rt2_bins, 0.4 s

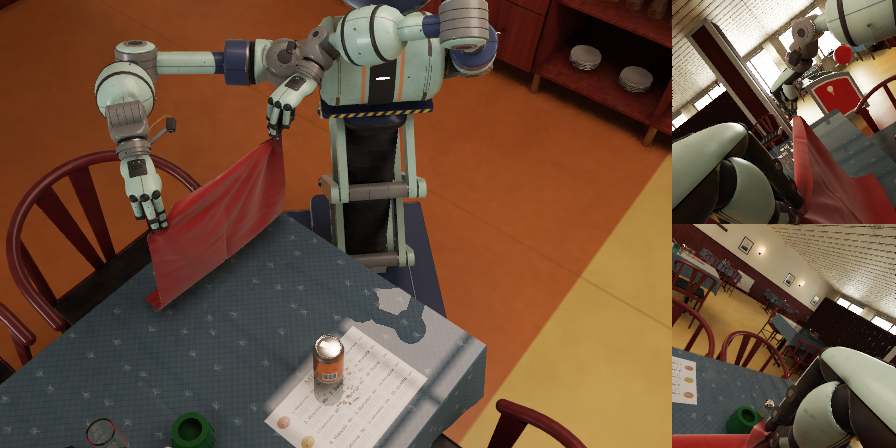R 515 -503 321, 36 7 -93, 92 16 36, 0, tips 15 39 125, 24 48 125, 7 50 126, -10 43 56. L 274 -260 320, 32 -26 -91, -72 57 -41, 0, tips 15 -39 126, 24 -49 125, 7 -51 126, -10 -43 56. Camera 1411 -251 1384, -63 7 -78, 10 99 1

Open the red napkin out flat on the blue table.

0 152 153 92 127 135 128 255 128 128 128 128 128 128 128 128 128 128 128 128 150 150 96 132 134 152 255 128 128 128 128 128 128 128 128 128 128 128 128
